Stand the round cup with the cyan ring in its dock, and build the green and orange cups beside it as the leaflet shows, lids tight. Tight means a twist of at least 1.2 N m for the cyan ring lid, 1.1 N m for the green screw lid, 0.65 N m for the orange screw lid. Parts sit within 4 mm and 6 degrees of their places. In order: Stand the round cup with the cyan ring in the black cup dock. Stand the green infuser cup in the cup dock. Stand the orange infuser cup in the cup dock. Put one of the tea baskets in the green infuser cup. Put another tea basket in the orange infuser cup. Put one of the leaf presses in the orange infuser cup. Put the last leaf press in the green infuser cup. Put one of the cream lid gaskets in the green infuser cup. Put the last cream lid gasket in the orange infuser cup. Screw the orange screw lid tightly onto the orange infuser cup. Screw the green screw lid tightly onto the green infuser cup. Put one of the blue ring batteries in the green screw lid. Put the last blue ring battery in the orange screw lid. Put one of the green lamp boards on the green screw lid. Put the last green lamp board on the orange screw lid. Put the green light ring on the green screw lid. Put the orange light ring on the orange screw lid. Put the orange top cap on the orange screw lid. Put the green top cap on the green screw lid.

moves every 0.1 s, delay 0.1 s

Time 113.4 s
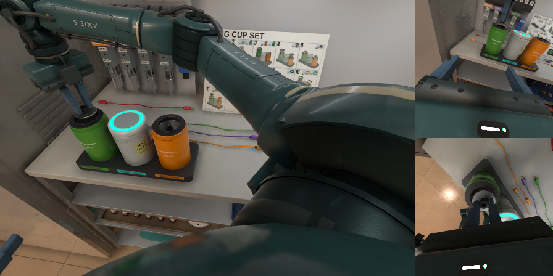C545 R421573346499600496557504582019e496532339 L403589277499516599600501501105e393557150 E452546

R498513496
R498516496
R499515498
R499517500
R499517501
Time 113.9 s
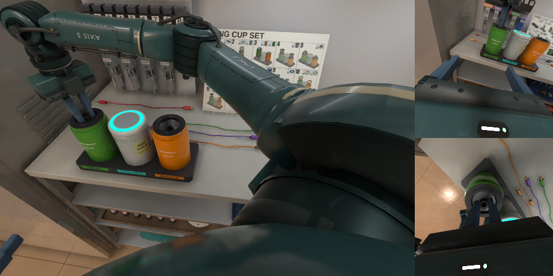C545 R420580345499600496557503582019e496534339 L403589277499516599600501501105e393557150 E452546

R500516500
R500512499
R500506499
hold
hold
R500503499500500500515
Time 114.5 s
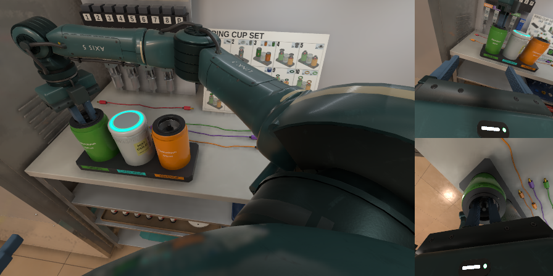C545 R420585345499600497557503582019e496537340 L403589277499516599600501501105e393557150 E452546

R500503499500500500504
R500495500
R500482500
R503472500
R510472500
